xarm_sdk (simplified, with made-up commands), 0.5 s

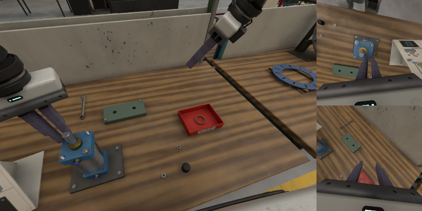R 539 -226 259, 35 35 -87, 70 -71 0, 50. L 363 190 192, 0 1 -100, -39 92 0, 12. Base. Camera 148 -16 492, 66 -14 -74, -20 -98 0
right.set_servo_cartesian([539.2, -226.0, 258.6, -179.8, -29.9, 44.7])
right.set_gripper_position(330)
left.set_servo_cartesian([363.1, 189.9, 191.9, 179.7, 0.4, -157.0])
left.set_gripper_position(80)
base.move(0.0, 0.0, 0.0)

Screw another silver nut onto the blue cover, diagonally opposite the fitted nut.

right.set_servo_cartesian([539.0, -226.4, 258.8, -179.8, -29.9, 44.7])
left.set_servo_cartesian([360.9, 188.3, 192.9, 180.1, 0.0, -160.2])
left.set_gripper_position(179)
base.move(0.0, 0.1, 0.0)
